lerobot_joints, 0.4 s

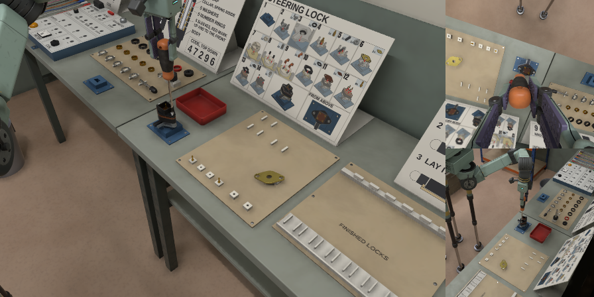R joints -48 111 63 99 64 111 109, 661 -49 256, 1 0 -100, -19 98 0, 31. Torso joints 600. Base. Camera 154 -678 682, 55 49 -68, 66 -75 0
{"j1.pos": -47.8, "j2.pos": 111.0, "j3.pos": 63.3, "j4.pos": 98.5, "j5.pos": 63.8, "j6.pos": 111.1, "j7.pos": 108.6, "grip.pos": 26, "t1.pos": 599.7, "forward.pos": 0.0, "left.pos": 0.0, "turn_left.pos": 0.0}

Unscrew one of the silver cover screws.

{"j1.pos": -48.9, "j2.pos": 112.2, "j3.pos": 64.9, "j4.pos": 99.0, "j5.pos": 62.5, "j6.pos": 109.0, "j7.pos": 97.4, "grip.pos": 18, "t1.pos": 599.7, "forward.pos": -0.1, "left.pos": 0.0, "turn_left.pos": 0.0}
